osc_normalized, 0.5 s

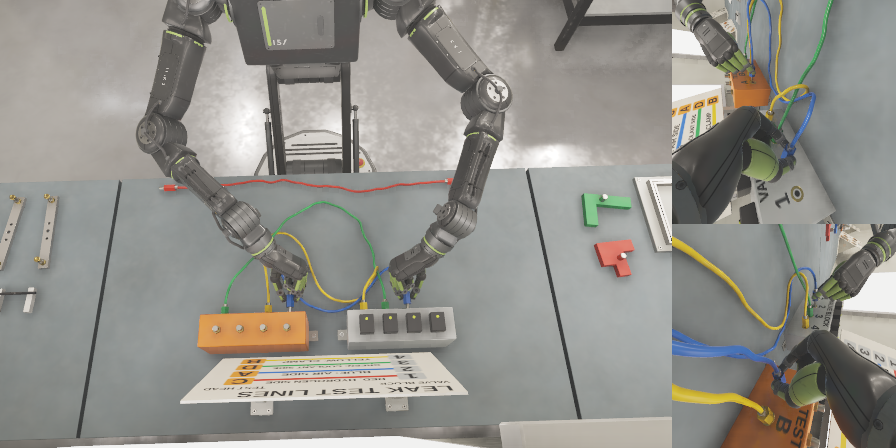R 656 -42 60, 70 -7 -71, 2 100 -8, 5, tips 16 33 124, 16 60 125, 7 45 62, -10 43 56, -22 42 51. L 660 226 60, 64 5 -76, 2 100 8, 4, tips 15 -34 124, 16 -60 125, 7 -45 62, -10 -43 56, -22 -42 51. Base. Camera 937 59 1140, -39 1 -92, 4 100 -1

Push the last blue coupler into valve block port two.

[0.014, -0.001, -0.027, 0.000, 0.000, 0.000, 1.00, 0.000, 0.000, 0.000, 0.000, 0.000, 0.000, 0.000, 0.000, 0.000, 0.000, 0.000, 0.000, 0.000, 0.000, 0.000, 0.012, -0.001, -0.023, 0.003, 0.016, -0.002, 1.00, 0.000, 0.000, 0.000, 0.000, 0.000, 0.000, 0.000, 0.000, 0.000, 0.000, 0.000, 0.000, 0.000, 0.000, 0.000, 0.000, 0.000, 0.000]
